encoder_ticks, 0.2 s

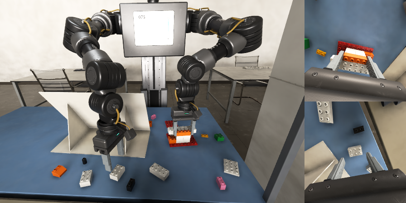R joints 80 5 -118 50 -61 10 -109, 621 -155 71, 0 0 -100, 93 -36 0, 62. L joints 78 14 -114 93 -64 -13 -8, 463 115 62, 0 0 -100, 6 -100 0, 65. Torso joints 856. Base. Camera 996 -26 436, -92 1 -38, 2 100 -2
2958,2110,706,2618,1354,2161,808,62,2940,2202,749,3109,1323,1905,1963,65,856,0,0,2048

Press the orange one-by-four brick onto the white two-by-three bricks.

2958,2110,706,2618,1354,2160,808,62,2940,2202,749,3109,1322,1905,1963,78,856,0,0,2048
